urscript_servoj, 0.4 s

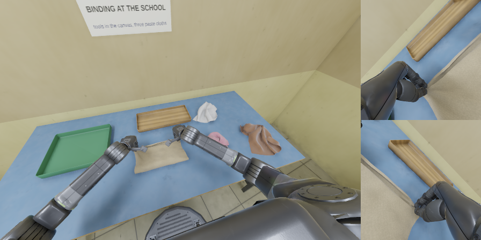R joints 25 27 -45 98 10 -62 39, 501 -125 29, 12 0 -99, 98 17 12, 0, tips 16 39 125, 22 51 126, 4 51 125, -13 49 122, -28 51 110. L joints 31 31 -53 98 11 -61 46, 502 125 29, 12 0 -99, -98 17 -12, 0, tips 14 -37 125, 22 -50 126, 4 -53 125, -13 -50 122, -28 -51 110. Torso joints 371. Base. Camera 70 -22 664, 66 -19 -73, -27 -96 0
servoj([0.4450, 0.4683, -0.7834, 1.7126, 0.1685, -1.0838, 0.6766]) # right
rq_move(255) # right
set_thumb([0.016, 0.039, 0.125]) # right
set_index([0.022, 0.051, 0.126]) # right
set_middle([0.004, 0.051, 0.125]) # right
set_ring([-0.013, 0.049, 0.122]) # right
set_little([-0.028, 0.051, 0.110]) # right
servoj([0.5360, 0.5345, -0.9291, 1.7094, 0.1884, -1.0628, 0.8059]) # left
rq_move(255) # left
set_thumb([0.014, -0.037, 0.125]) # left
set_index([0.022, -0.050, 0.126]) # left
set_middle([0.004, -0.053, 0.125]) # left
set_ring([-0.013, -0.050, 0.122]) # left
set_little([-0.028, -0.051, 0.110]) # left
set_torso([0.371])
set_base([0.000, 0.000, 0.0000])

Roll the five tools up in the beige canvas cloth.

servoj([0.4599, 0.4582, -0.7867, 1.6854, 0.1960, -1.0989, 0.6617]) # right
rq_move(174) # right
set_thumb([0.015, 0.024, 0.124]) # right
set_index([0.022, 0.069, 0.126]) # right
set_middle([0.004, 0.069, 0.125]) # right
set_ring([-0.013, 0.069, 0.121]) # right
set_little([-0.028, 0.072, 0.110]) # right
servoj([0.5527, 0.5251, -0.9294, 1.6782, 0.2344, -1.0692, 0.7840]) # left
rq_move(171) # left
set_thumb([0.015, -0.023, 0.124]) # left
set_index([0.021, -0.070, 0.126]) # left
set_middle([0.004, -0.070, 0.125]) # left
set_ring([-0.013, -0.070, 0.122]) # left
set_little([-0.028, -0.070, 0.110]) # left
